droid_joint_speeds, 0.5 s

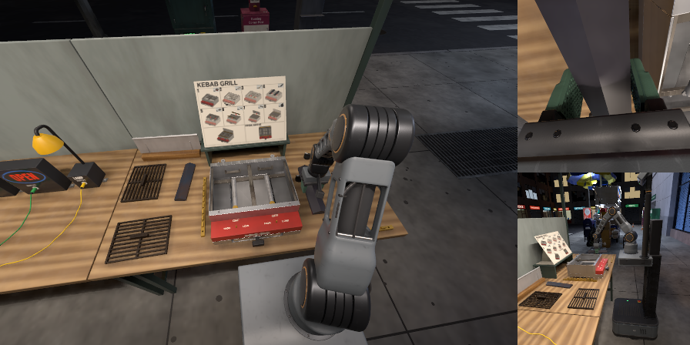R joints 18 30 116 0 34 -16, 447 -127 152, 0 0 -100, 3 100 0, 56. Torso joints 579. Base. Head -8 50. Camera 16 155 802, 64 -9 -77, -14 -99 0

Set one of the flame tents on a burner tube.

[-0.25, -0.08, -0.09, 0.00, 0.16, 0.23, 0.51, 0.000, 0.000, 0.000, 0.000, 0.00, 0.00]
